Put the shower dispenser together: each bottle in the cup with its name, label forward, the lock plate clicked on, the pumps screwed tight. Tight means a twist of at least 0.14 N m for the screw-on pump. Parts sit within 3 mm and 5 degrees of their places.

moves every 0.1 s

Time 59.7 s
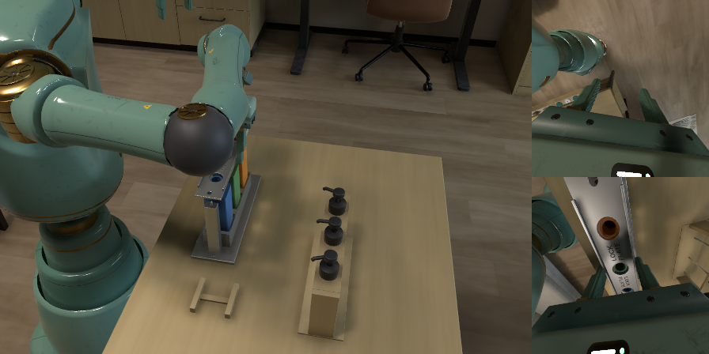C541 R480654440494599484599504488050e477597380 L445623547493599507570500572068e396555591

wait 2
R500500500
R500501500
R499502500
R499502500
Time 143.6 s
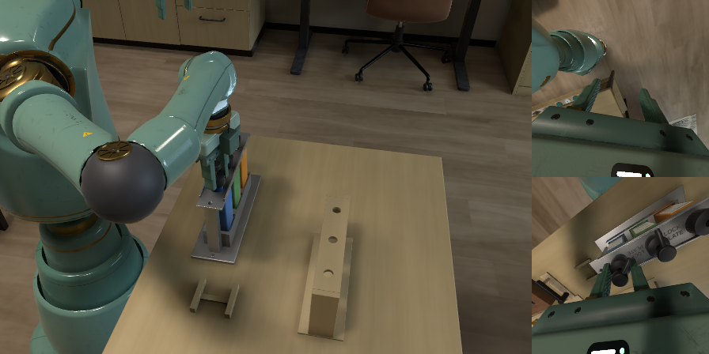C541 R479655427498600499549502587031e458594357 L445623547493599507570500572068e396555591

R499500500500555500500
R499500500500555500500
R499500500500555500500
R499500500500555500500
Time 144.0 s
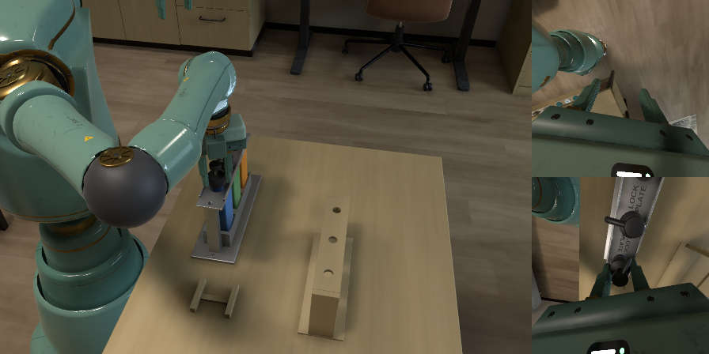C541 R478655424498600500597502525031e458596357 L445623547493599507570500572068e396555591

R499500500500555500500
R499500500500555499500e500501500
R500500500500554499500
R500500500500554500500
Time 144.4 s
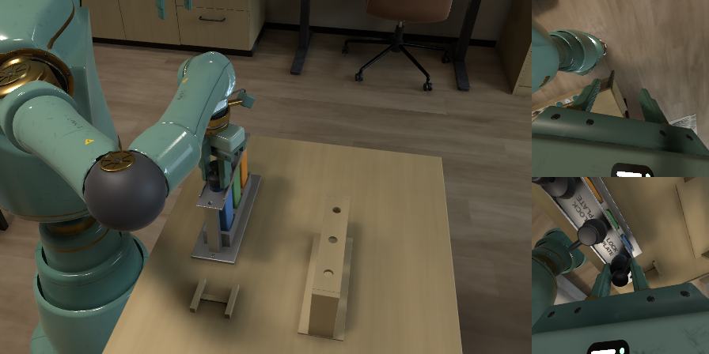C541 R475655423499600502585502447031e458597356 L445623547493599507570500572068e396555591

R500500500500554500500
R500500500500555499500
R500500500500555499500
R500500500500555499500
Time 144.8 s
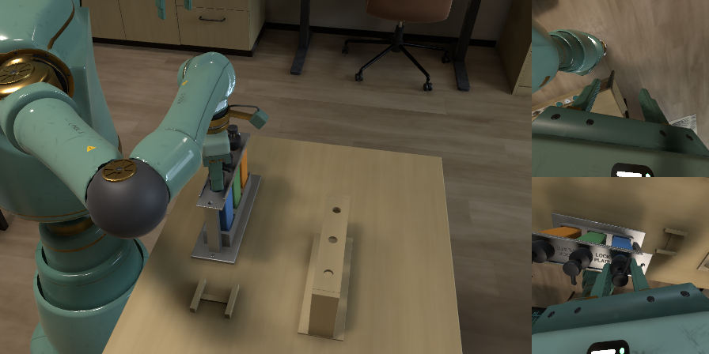C541 R472655425501600502520502402031e459600356 L445623547493599507570500572068e396555591

R501500501499555500500
R500500501499554500500e503502502
R500500500500554499500
R500500500500555499500
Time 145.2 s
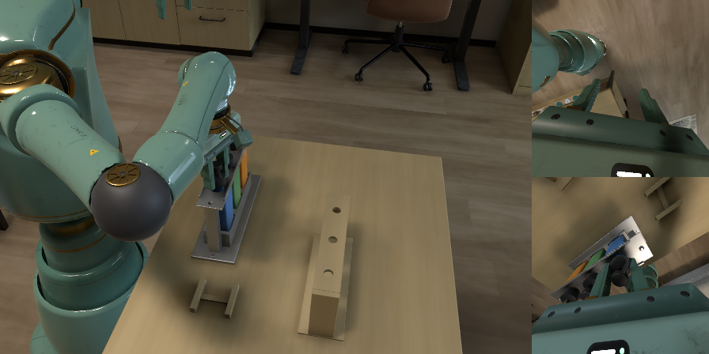C541 R472655428502600501444502417031e459602357 L445623547493599507570500572068e396555591

R500500500500556499500
R500500500500555500500
R501500500500555500500
R501500500500554499500e500503499
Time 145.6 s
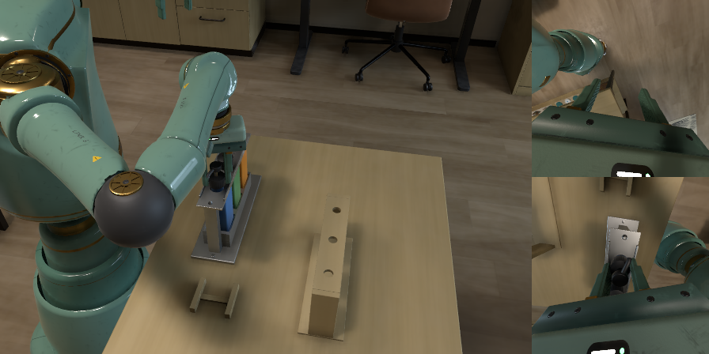C541 R473655430502600499401502484031e459605357 L445623547493599507570500572068e396555591

R500500500500551499500
R500500500500541499500
R500500500500528499500
R500500499500515500500
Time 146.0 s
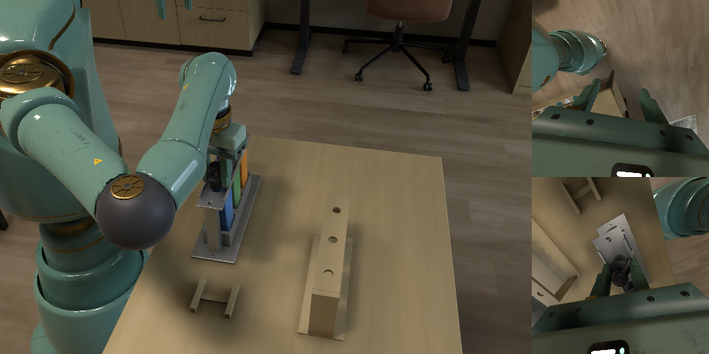C541 R475656431502600498407502536031e460606357 L445623547493599507570500572068e396555591

hold
hold
R500500500
R500500500500500499516
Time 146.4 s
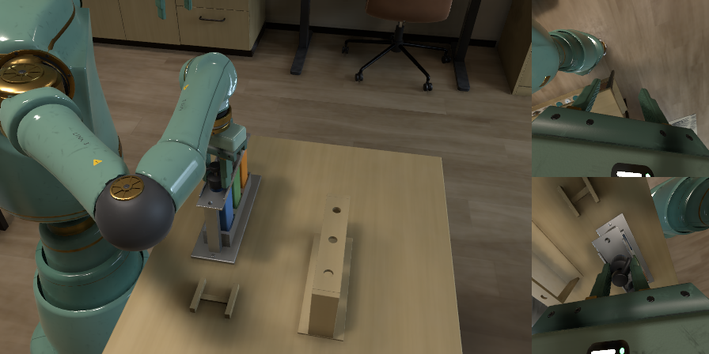C541 R475656431501600498408502538032e459607357 L445623547493599507570500572068e396555591

hold
R500500500500500500500
hold
R500498500
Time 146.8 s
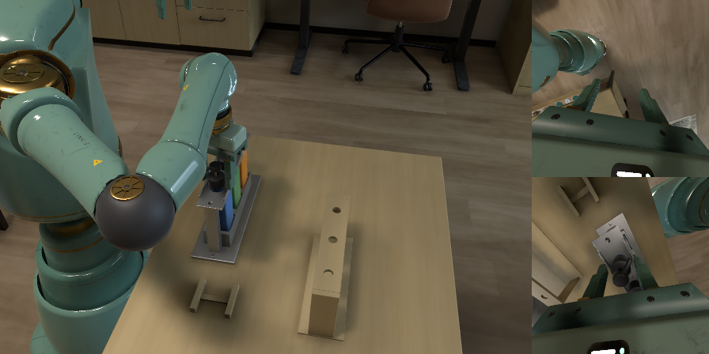C541 R475656431502600498408502538047e459607357 L445623547493599507570500572068e396555591

R499489499500499500500
R499479499500497500500
R499473499500494500500
R500472500500489500500
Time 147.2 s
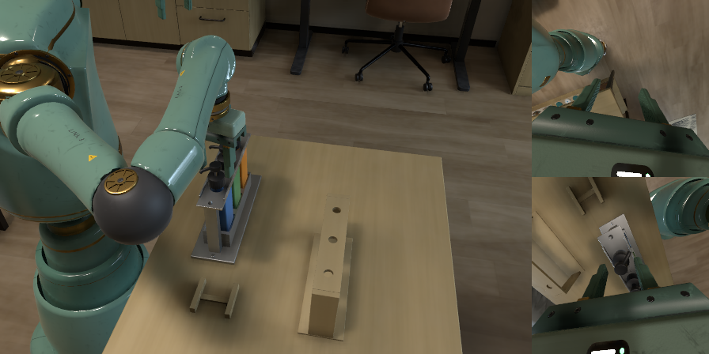C541 R475647430502600498405502532047e459604357 L445623547493599507570500572068e396555591

R500480500500475500500
R499490500500460500500
R499496500499450500500
R500498501499445500500e500490500
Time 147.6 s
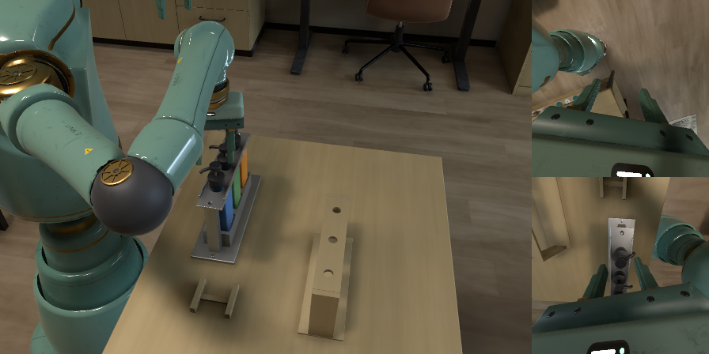C541 R473642429503600499404502473047e460600357 L445623547493599507570500572068e396555591

R500499501500443500500
R500500500500443500500
R499500500500443501500
R499500500500443500500
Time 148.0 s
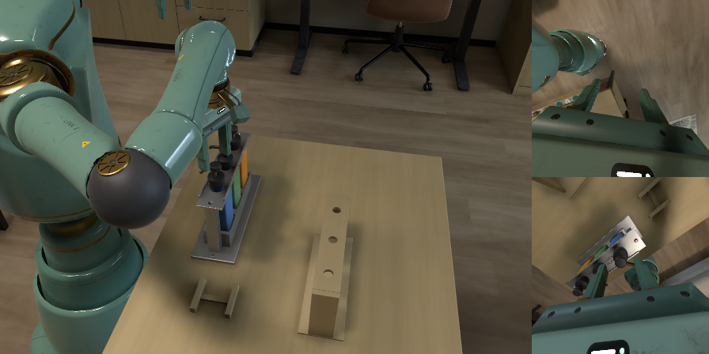C541 R472642427501600501456502410047e459597357 L445623547493599507570500572068e396555591

R500500500500442500500
R500499500500442500500
R499499500500443500500
R499500500500444500500e499493499
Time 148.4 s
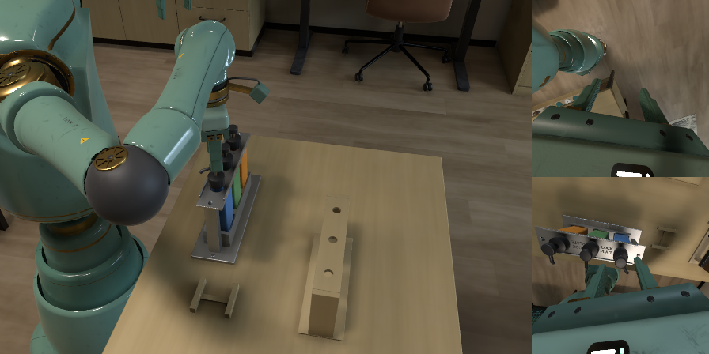C541 R473643424500600502539502408047e459596357 L445623547493599507570500572068e396555591

R500500500500443500500
R500499500500443500500
R499500500500443500500
R499499500500443500500
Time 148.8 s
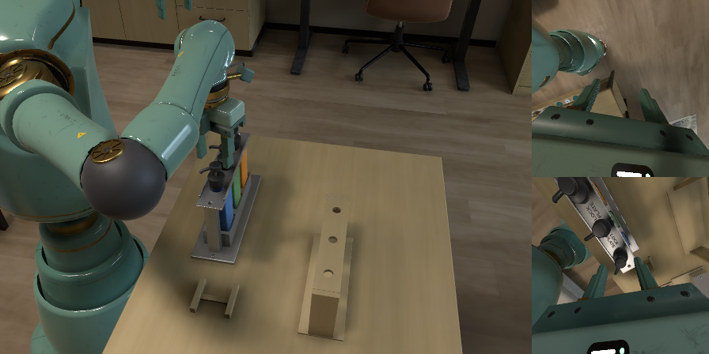C541 R476643424499600501595502468047e458593357 L445623547493599507570500572068e396555591

R499500500500443500500
R500500500500443500500
R500500500500443500500e498494500
R500499499500443501500
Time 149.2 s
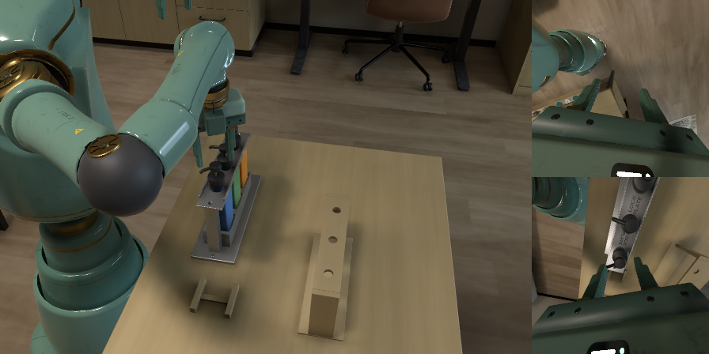C541 R478643425498600500587502549047e458592357 L445623547493599507570500572068e396555591

R499499499500443501500
R499500500500443500500
R499503500500443500500
R500508500500444500500
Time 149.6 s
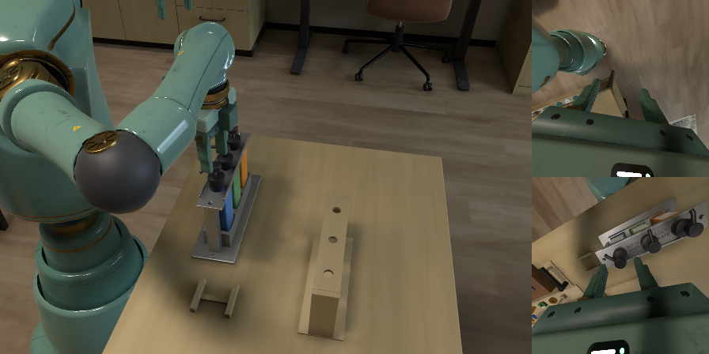C541 R479644428499600498522502598047e457591357 L445623547493599507570500572068e396555591

R500518499500445500500e499500499
R500526499500448500500
R500524500500459500500
R500518501500471500479
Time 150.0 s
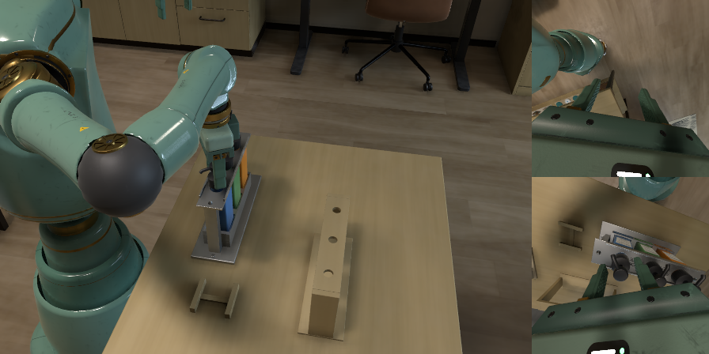C541 R478653430500600498455502590047e458592357 L445623547493599507570500572068e396555591

R499509501500484500500
R499503500
hold
R500500499500502500500
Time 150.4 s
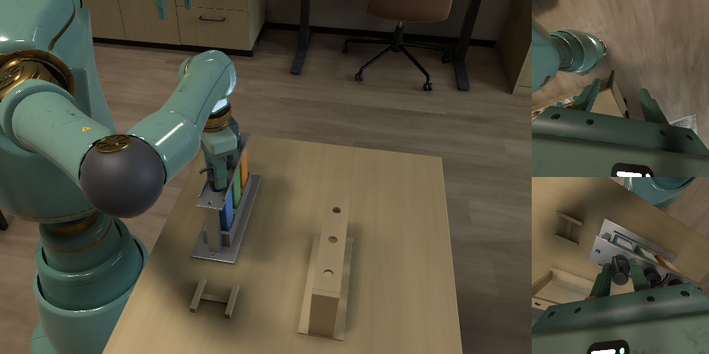C541 R477655430500600498447502585031e458593357 L445623547493599507570500572068e396555591

R500501500500513500493
R500501500500526499504
R499501500500539499500
R499501500500550500500
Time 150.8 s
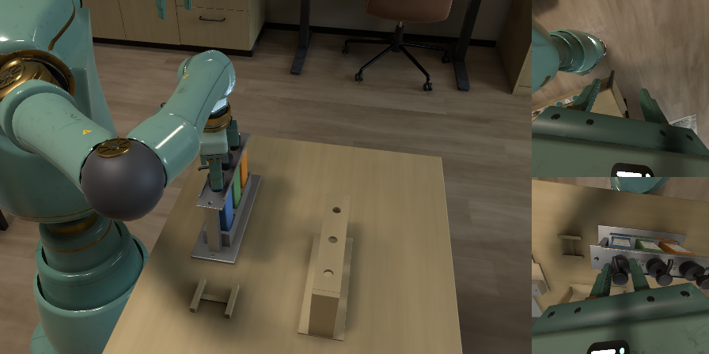C541 R478655429500600498488502599031e458594357 L445623547493599507570500572068e396555591

R500501500500555500500
R500501500500556500500
R499501500500556500500e501503501
R499501500500556500500
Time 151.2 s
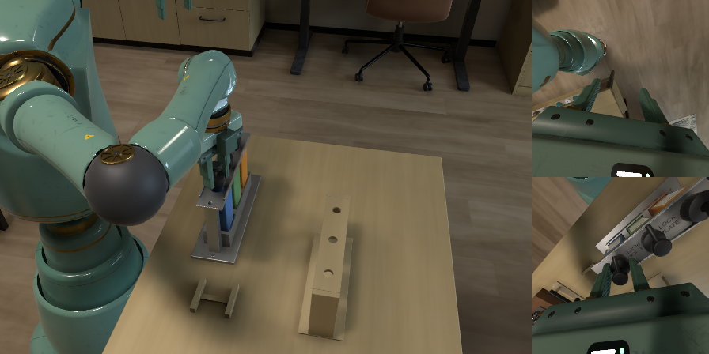C541 R479655426498600498563502577031e459596357 L445623547493599507570500572068e396555591

R499501500500556500500
R499501500500556500500
R499501500500556500500
R500501500500556500500
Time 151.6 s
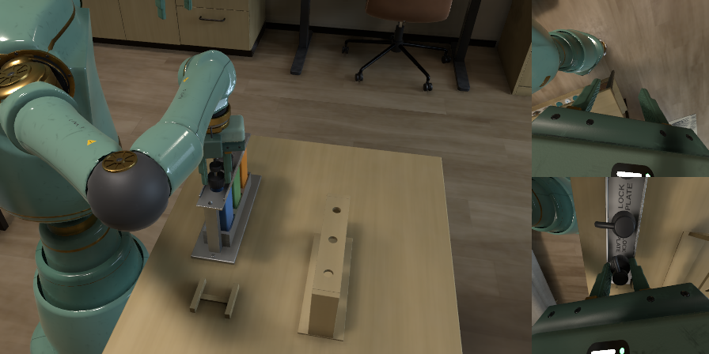C541 R477655424498600500600502508031e459598357 L445623547493599507570500572068e396555591

R500501500501557500500
R500501500501556499500e499504499
R500501500500555499500
R500501500500555500500
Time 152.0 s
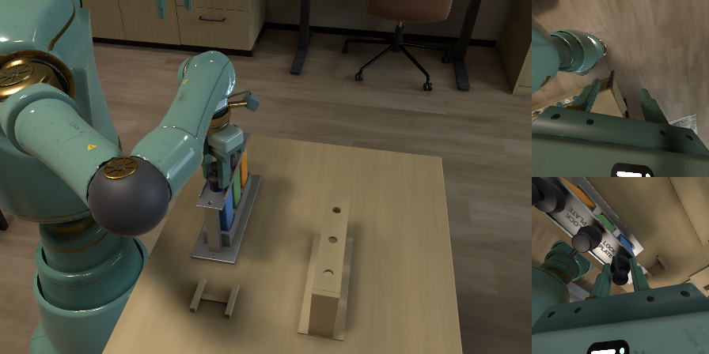C541 R474655424499600502574502433031e459600357 L445623547493599507570500572068e396555591

R500501500500556500500
R500501499500556500500
R500502500500556500500
R500502500500556500500e500503500
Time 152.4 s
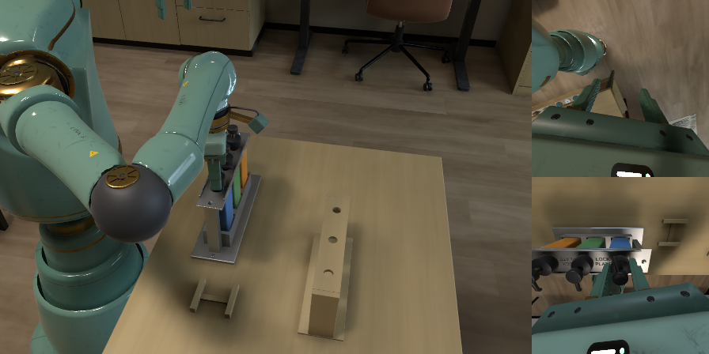C541 R472655425501600502502502400031e459603357 L444623547493599507570500572068e396555591

R500502500500556500500
R500502500500556500500
R500502500500557500500
R501502500500556500500
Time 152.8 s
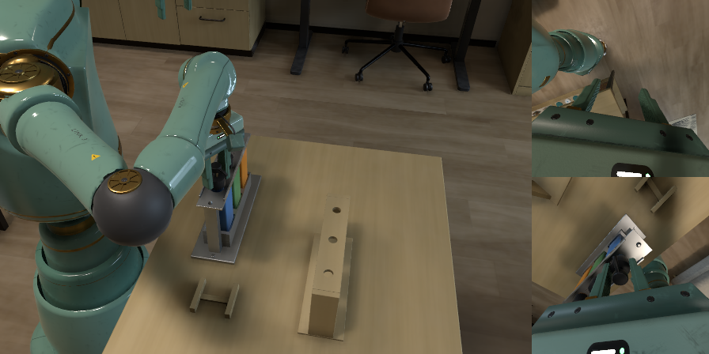C541 R472655428502600500429502430031e459604357 L445623547493599507570500572068e396555591

R501502500500556499500
R500502500500556499500
R500502499500556499500e499504499
R500502499500552500500
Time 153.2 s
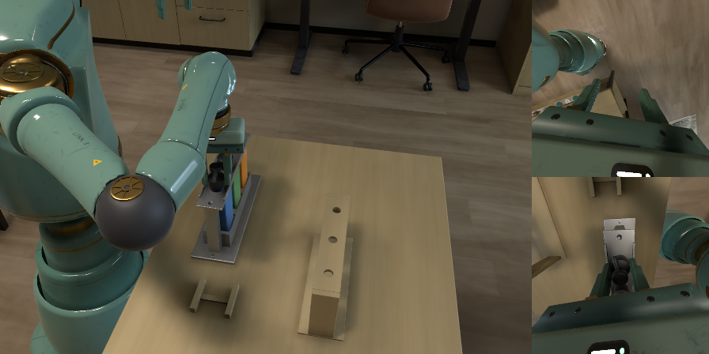C541 R473655430502600499400502493031e459607357 L445623547493599507570500572068e396555591

R500501499500542500500
R500501499500530500500
R500501499500516500500
hold
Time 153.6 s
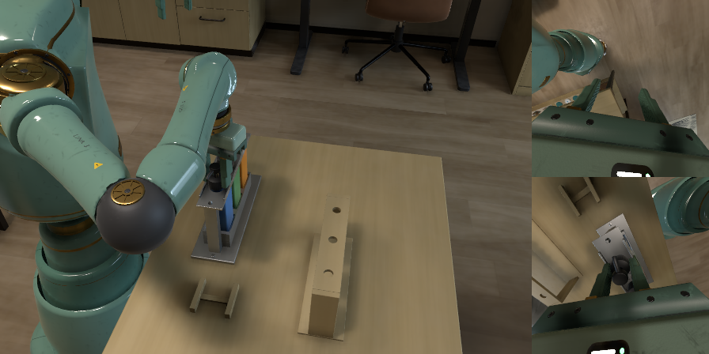C541 R475655431501600498407502537031e459608357 L445623547493599507570500572068e396555591

hold
R500501500500501500516
hold
hold
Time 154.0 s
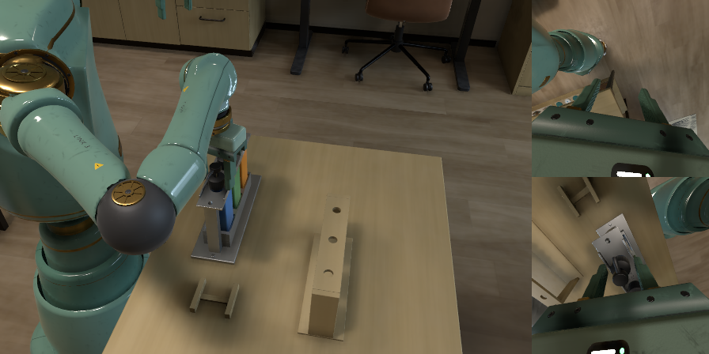C541 R475656431501600498408502538047e459608357 L445623547493599507570500572068e396555591

hold
R500498500500498499500
R499492500500488500500
R499484500500476500500
R499476500500463500500
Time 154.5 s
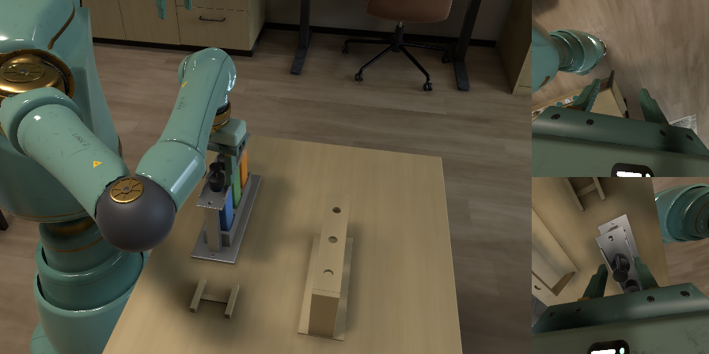C541 R474652430502600498402502521047e460607357 L445623547493599507570500572068e396555591

R499472500500453500500
R499478500500448500500
R500487500500447500500
R500495500499446501500
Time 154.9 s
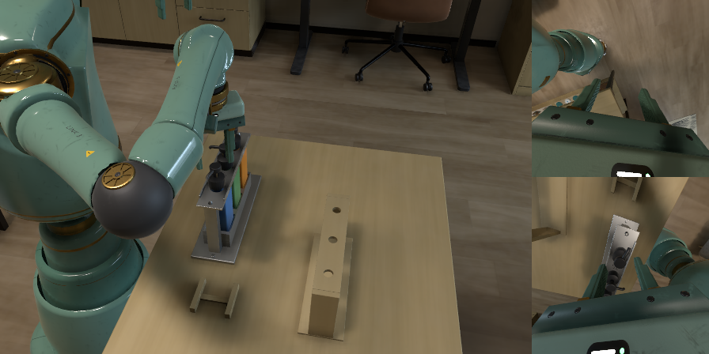C541 R472643429503600500413503450047e460601357 L445623547493599507570500572068e396555591

R500498500499446500500
R500500500500446500500e498493498
R500500499500447500500
R500499499500447500500
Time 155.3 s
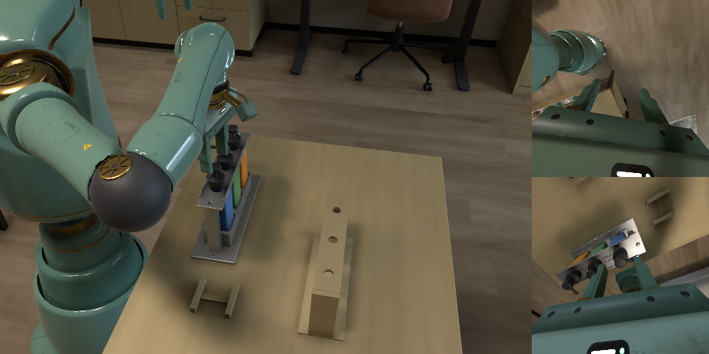C541 R472643426502600501475502403047e459598357 L445623547493599507570500572068e396555591

R499499500500447500500
R499501500500446501500
R500502500500446500500
R500507500500446500500
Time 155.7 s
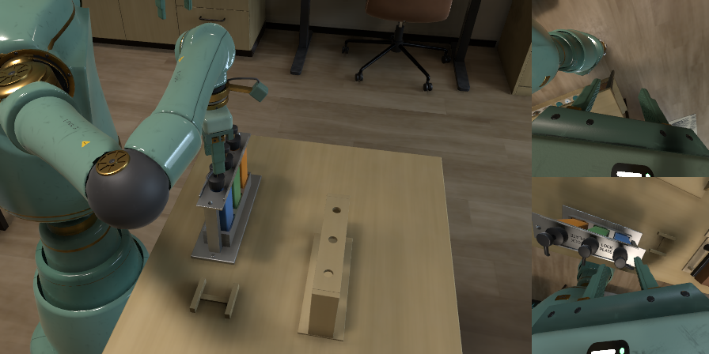C541 R473644424500600502551502414047e459597357 L445623547493599507570500572068e396555591

R499513500500447500500e499497500
R499520499500448500500
R500524499500451500500
R500521499500460500500
